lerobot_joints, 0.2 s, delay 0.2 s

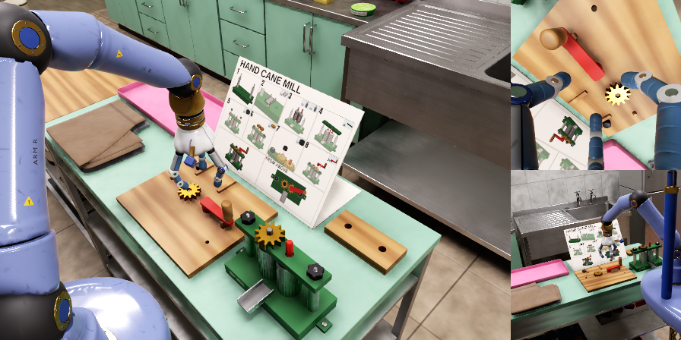R joints -52 32 -32 102 20 52 -99, 470 213 115, 0 -1 -100, -35 94 -1, 68, tips 0 -42 147, 36 21 146, -36 21 146. Torso joints 585. Base. Camera 116 -414 720, 49 59 -64, 74 -67 -5
{"j1.pos": -51.8, "j2.pos": 32.0, "j3.pos": -31.7, "j4.pos": 101.6, "j5.pos": 20.0, "j6.pos": 52.4, "j7.pos": -98.7, "grip.pos": 48, "thumb_x.pos": 0.0, "thumb_y.pos": -41.9, "thumb_z.pos": 146.7, "index_x.pos": 36.1, "index_y.pos": 21.0, "index_z.pos": 146.5, "middle_x.pos": -36.0, "middle_y.pos": 20.9, "middle_z.pos": 146.5, "t1.pos": 585.0, "forward.pos": 0.0, "left.pos": 0.0, "turn_left.pos": 0.0}

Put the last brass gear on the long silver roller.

{"j1.pos": -52.4, "j2.pos": 40.0, "j3.pos": -25.2, "j4.pos": 93.8, "j5.pos": 20.5, "j6.pos": 50.7, "j7.pos": -110.9, "grip.pos": 48, "thumb_x.pos": 0.0, "thumb_y.pos": -42.1, "thumb_z.pos": 146.7, "index_x.pos": 35.9, "index_y.pos": 21.1, "index_z.pos": 146.5, "middle_x.pos": -36.9, "middle_y.pos": 21.1, "middle_z.pos": 146.5, "t1.pos": 584.6, "forward.pos": 0.0, "left.pos": -0.1, "turn_left.pos": 0.0}
